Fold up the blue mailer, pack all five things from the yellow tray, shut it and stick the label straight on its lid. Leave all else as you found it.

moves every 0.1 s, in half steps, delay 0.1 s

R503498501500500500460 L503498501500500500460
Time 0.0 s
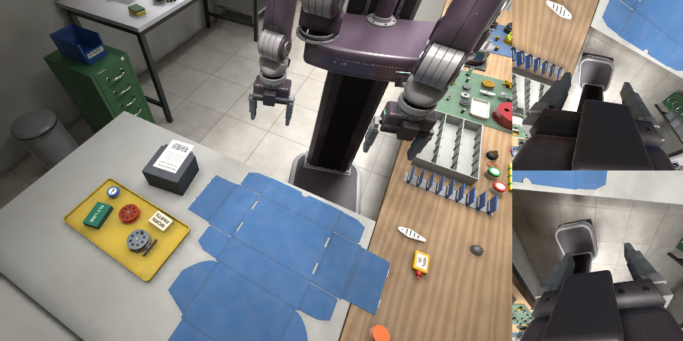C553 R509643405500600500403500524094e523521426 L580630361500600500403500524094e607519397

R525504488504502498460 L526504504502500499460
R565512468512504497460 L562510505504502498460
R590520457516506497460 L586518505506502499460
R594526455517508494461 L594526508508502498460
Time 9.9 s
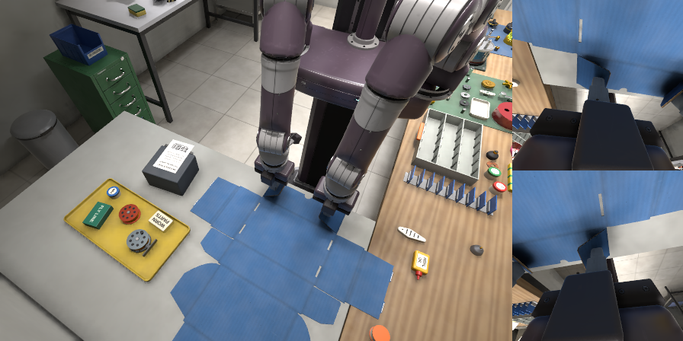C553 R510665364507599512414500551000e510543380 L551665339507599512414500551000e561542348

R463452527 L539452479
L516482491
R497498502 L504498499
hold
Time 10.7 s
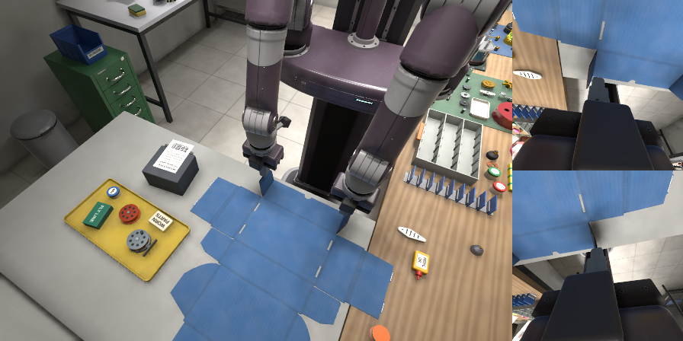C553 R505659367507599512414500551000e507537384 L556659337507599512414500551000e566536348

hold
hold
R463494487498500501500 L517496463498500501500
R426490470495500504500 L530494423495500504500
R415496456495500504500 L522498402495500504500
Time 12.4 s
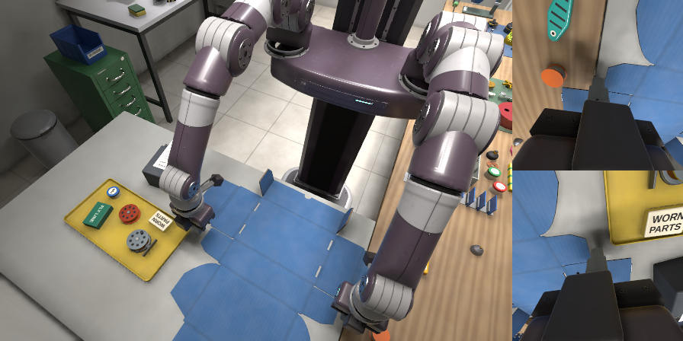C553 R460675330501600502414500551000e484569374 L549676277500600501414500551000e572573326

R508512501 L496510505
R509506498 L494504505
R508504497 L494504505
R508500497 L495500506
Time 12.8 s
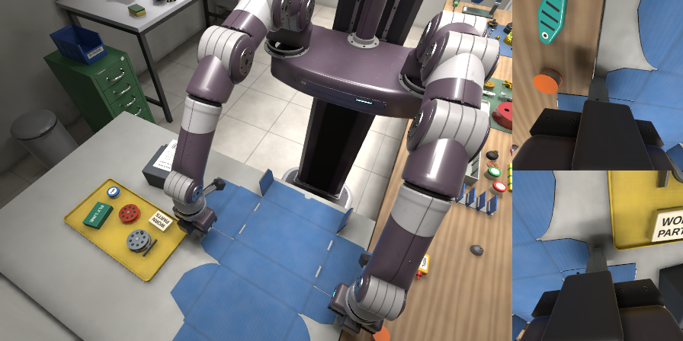C553 R461679330500600501414500551000e485573373 L548679278500600500414500551000e571576326

R509498498 L495500506
R506498498 L494498505
R506494498 L492494506
R508484497 L493484508
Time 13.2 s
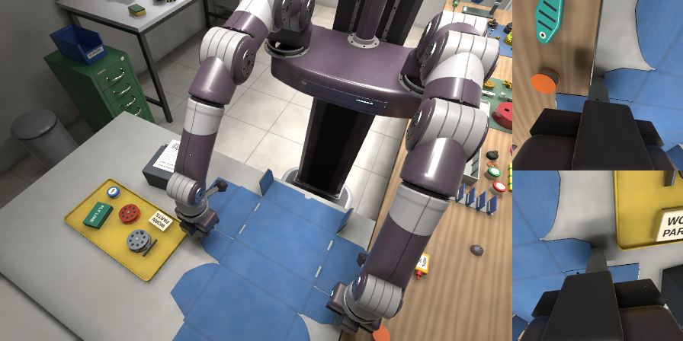C553 R462679329500600501414499551000e486572373 L548679278500600500414500551000e570576326

R510474497 L492472509
R514464495 L488464511
R514464495 L488462511
R501476502 L501476504
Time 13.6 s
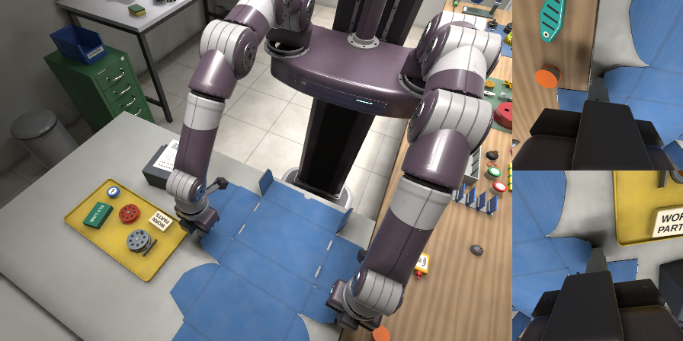C553 R463673328499600501414499551000e487567373 L547673278501600499414501551000e570570327

R489494508 L515494497
R484518509499500498500 L518518491
R489536508 L512534493
R499532506 L503532500
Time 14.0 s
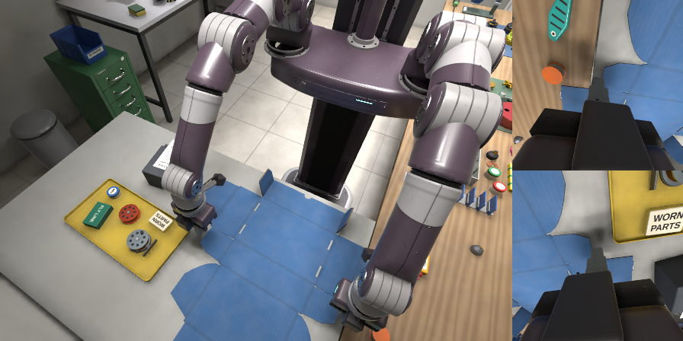C553 R461674329500600501414500551000e485570374 L549674277500600500414500551000e571573326

R507516500 L496516505
R510502497 L493502508
R510494497 L492494509
R512480496 L490480510
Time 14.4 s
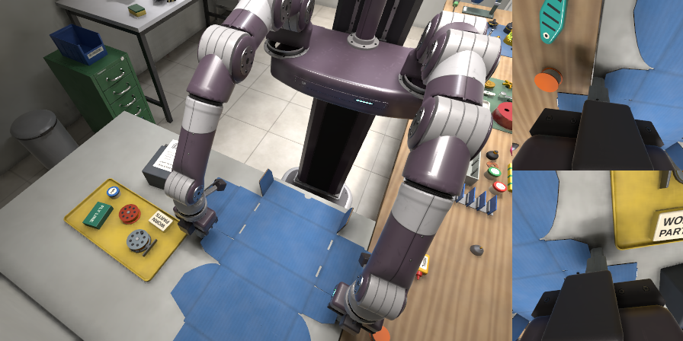C553 R462677329500600501414500551000e486571373 L548677278500600500414500551000e571574326

R517468493 L485468513
R523462488 L477462517
R529464486 L471464519
R537468480 L465470523
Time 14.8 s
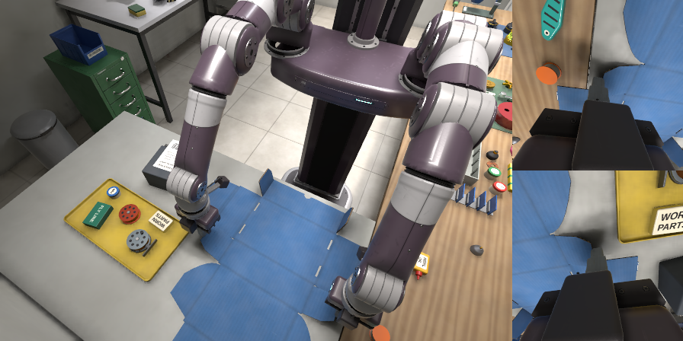C553 R464672328499600501414499551000e487567373 L546671279500600499414501551000e569569327

R545476477 L459480525
R550488473 L451490531
R552498469 L448498531
R552496469 L450494530
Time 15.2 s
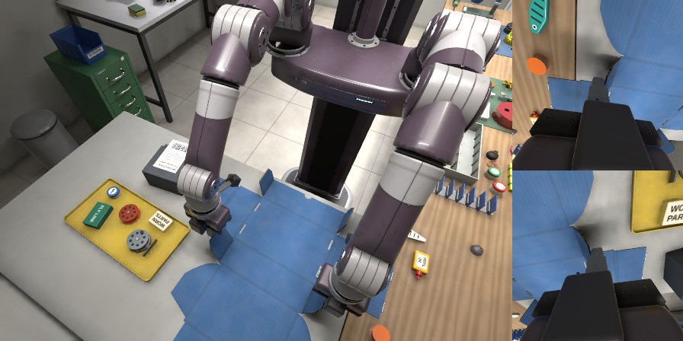C553 R473666322500600501414499551000e494563370 L537666285500600500414500551000e564564332

R554502473 L452500533
R550514473 L453510534
R543526474 L455522530
R532532479 L467532522
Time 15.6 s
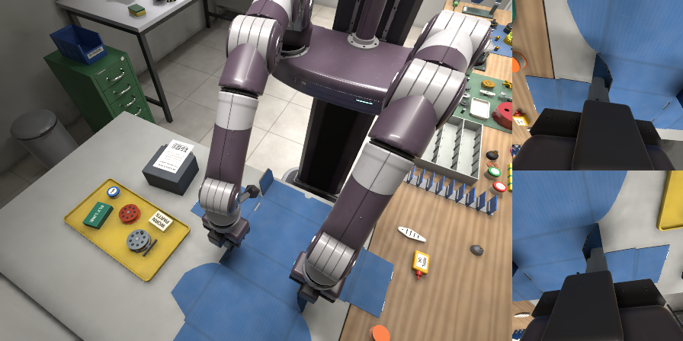C553 R484668316500600501414499551000e500568367 L526667291500600500414500551000e557567335

R525532487 L477534517
R518528494 L487530512
R510514500 L493518508
R495480506 L506482498
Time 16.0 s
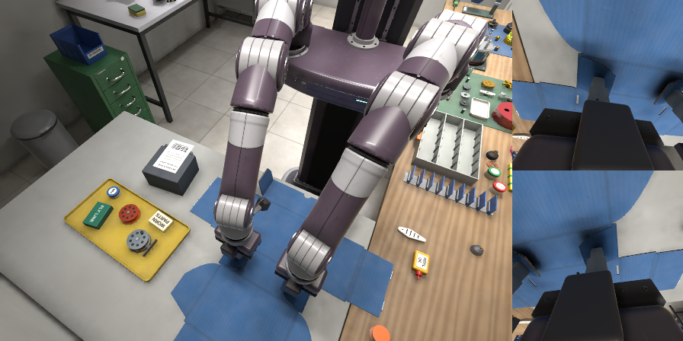C553 R489675313500600501414500551000e502574366 L521674294500600500414500551000e555573336

R479446515 L520448490
R459424528 L542426476
R447422536 L555426467
R463448527 L539450476
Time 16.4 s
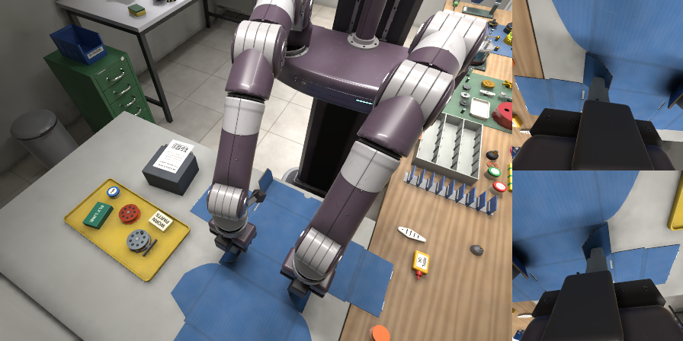C553 R483663317500600500414500551000e498560370 L527664290499600500414500551000e560562334

L517480493
hold
hold
R500498503
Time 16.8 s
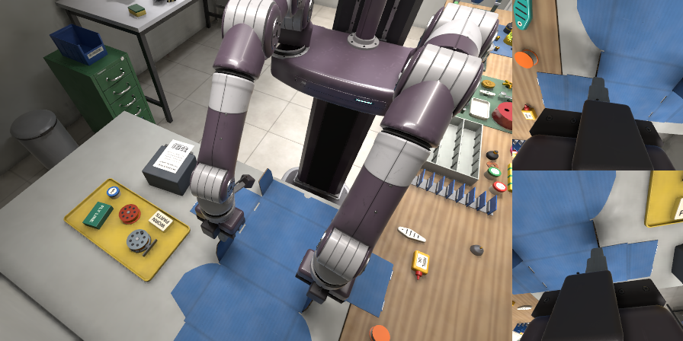C553 R479659319500600500414500551000e497558370 L531660288500600500414500551000e562560334

hold
hold
hold
hold
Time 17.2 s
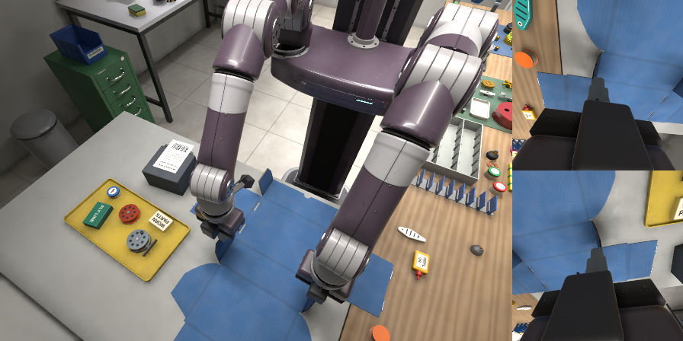C553 R479659319500600501414500551000e497558370 L531660288500600500414500551000e562560334

R471492531499500498540 L540494493501500502540
R442486560498500497540 L582488487501500502540
R440486577498500497540 L602488490502500503540
R450492584498498497523 L603492499502500503532
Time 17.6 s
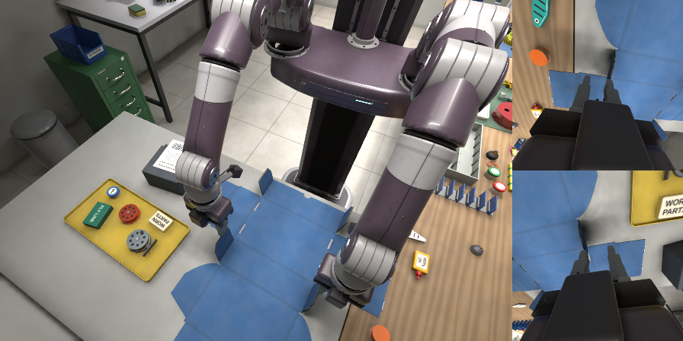C553 R470658329502600499414502551047e491552376 L544658286498600501414498551040e570554331

R464506589498500497500 L599502514502500503500
R477520594498500497500 L596512529502500503500
R487528597 L590524538
R490534592500500497500 L584536540501498502500
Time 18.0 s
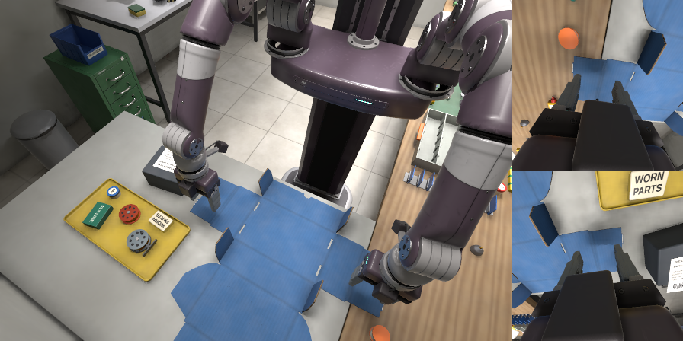C553 R464660346505600497414505550060e485548383 L562660289495600502414495551060e579550330

R494556569499500496500 L563560531502498503500
R498574544 L540576520
R499564523 L520566510
R502538509500500500500 L507540502500500500500
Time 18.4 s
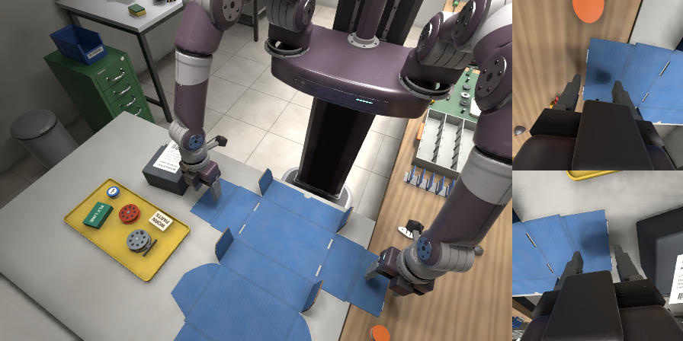C553 R463674359507600497414508550060e479555386 L574675295493600504414492550060e587557327

R507520502 L498520504
R510512497 L492510509
R512506496 L490504510
R510502497 L492502509
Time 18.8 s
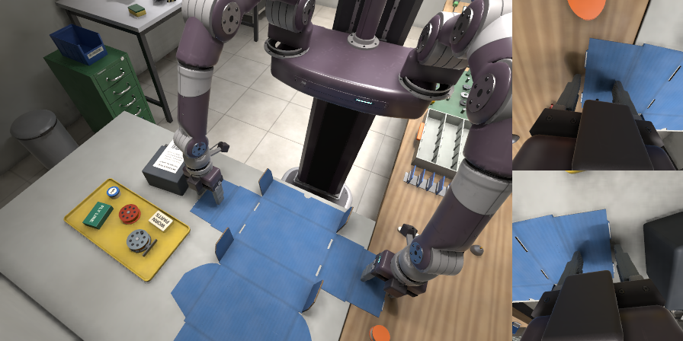C553 R465678358507600497414508550060e479558385 L573678296493600503414493550060e586560326

R508500497 L492500509
R508500497 L490498510
R506496498 L492494506
R506490498 L492490506
